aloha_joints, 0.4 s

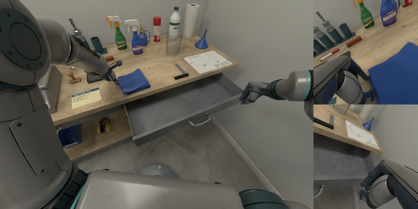R joints 151 98 52 127 41 102 -172, 458 -357 230, 0 -1 -100, 98 -18 0, 5, tips 15 38 122, 21 58 122, 4 58 123, -12 58 120, -27 60 108. L joints 157 -5 -15 111 25 -12 14, 580 297 178, 11 -18 -98, -82 -58 2, 10, tips 15 -26 122, 15 -67 123, 6 -36 87, -9 -32 78, -19 -33 70. Torso joints 710. Camera 123 8 609, 58 6 -81, 10 -100 0
[2.731, -0.089, -0.262, 1.941, 0.436, -0.206, 0.238, 0.11, 0.015, -0.026, 0.122, 0.015, -0.067, 0.123, 0.006, -0.036, 0.087, -0.009, -0.032, 0.078, -0.019, -0.033, 0.070, 2.635, 1.715, 0.904, 2.225, 0.716, 1.783, -3.000, 0.05, 0.015, 0.038, 0.122, 0.021, 0.058, 0.122, 0.004, 0.058, 0.123, -0.012, 0.058, 0.120, -0.027, 0.060, 0.108, 0.710]

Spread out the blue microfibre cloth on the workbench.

[2.709, -0.098, -0.252, 1.932, 0.440, -0.192, 0.245, 0.11, 0.015, -0.027, 0.122, 0.015, -0.068, 0.123, 0.006, -0.036, 0.087, -0.009, -0.031, 0.077, -0.018, -0.032, 0.071, 2.635, 1.714, 0.904, 2.225, 0.716, 1.783, -3.000, 0.05, 0.015, 0.038, 0.122, 0.021, 0.057, 0.122, 0.004, 0.058, 0.123, -0.013, 0.058, 0.120, -0.027, 0.060, 0.108, 0.710]
